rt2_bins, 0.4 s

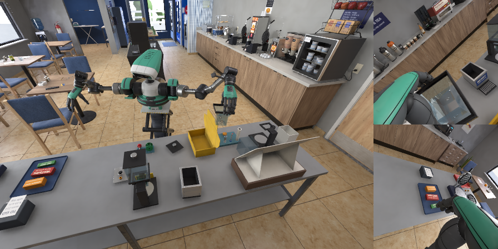R 427 -425 374, 0 0 -100, 91 -42 0, 96, tips 15 -12 123, 21 106 124, 4 106 125, -13 107 122, -28 104 102. L 519 583 456, 10 -9 -99, -100 -3 -9, 96, tips 16 17 121, 21 -109 122, 4 -108 125, -12 -108 121, -28 -103 103. Base. Camera 1342 420 963, -79 -6 -61, -7 100 -1

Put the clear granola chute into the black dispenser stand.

0 128 128 128 128 128 128 0 128 128 128 128 128 128 128 128 128 128 128 128 128 128 128 128 128 128 128 128 128 2 128 128 128 128 128 128 128 128 128 128 128 128 128 128 128 118 210 150
